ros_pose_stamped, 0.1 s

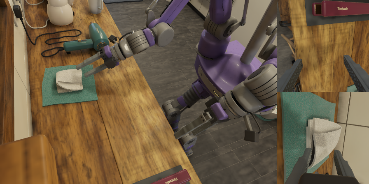R 612 -114 878, 86 -11 -50, 49 -6 87, 42. L 386 277 941, 47 -11 -88, 88 7 46, 78. Camera 665 445 1430, -31 -55 -77, -93 36 11
right_pose: {position: {x: 0.6124, y: -0.1138, z: 0.8779}, orientation: {x: 0.650, y: 0.571, z: 0.330, w: 0.378}}
right_gripper: {position: 0.0419}
left_pose: {position: {x: 0.3856, y: 0.2775, z: 0.9406}, orientation: {x: 0.670, y: 0.700, z: 0.125, w: 0.215}}
left_gripper: {position: 0.0781}

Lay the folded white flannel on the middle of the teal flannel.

right_pose: {position: {x: 0.6241, y: -0.1264, z: 0.9036}, orientation: {x: 0.666, y: 0.584, z: 0.307, w: 0.349}}
left_pose: {position: {x: 0.3854, y: 0.2776, z: 0.9407}, orientation: {x: 0.670, y: 0.700, z: 0.125, w: 0.215}}
